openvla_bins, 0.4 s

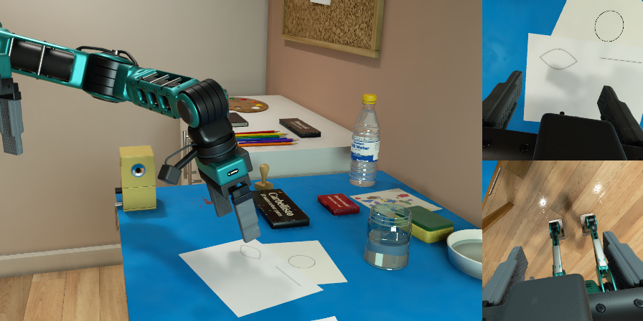R -334 -8 652, -1 96 29, -50 25 -83, 94. L -8 98 853, 24 88 42, 44 29 -85, 94. Camera 415, 2 -96 -29

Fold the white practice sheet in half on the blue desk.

128 128 128 128 128 128 255 141 141 120 128 118 122 255
